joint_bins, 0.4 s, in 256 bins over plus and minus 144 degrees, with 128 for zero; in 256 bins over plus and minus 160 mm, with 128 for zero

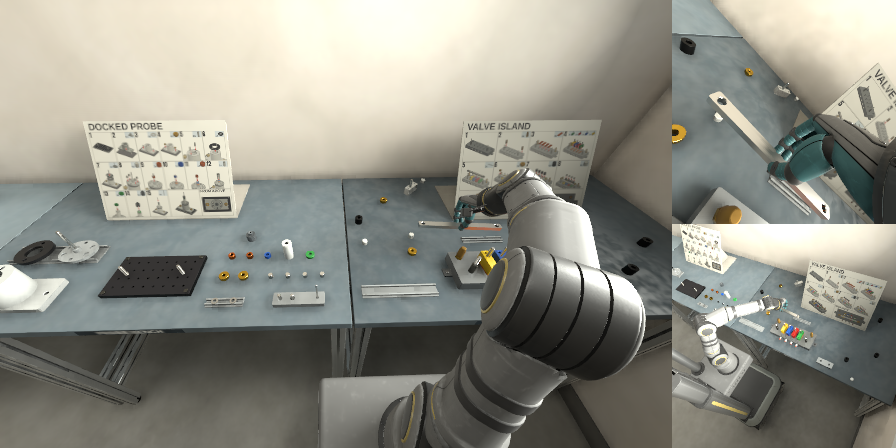R joints 25 8 -8 101 28 41 -46, 484 -191 97, 1 -1 -100, 100 -5 1, 11, tips 13 27 104, 17 50 106, 3 50 106. Torso joints 425. Base. Camera 22 156 551, 72 -2 -69, -3 -100 0

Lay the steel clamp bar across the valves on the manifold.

135 127 123 126 133 138 115 0 128 128 128 128 128 128 128 128 128 128 128 128 128
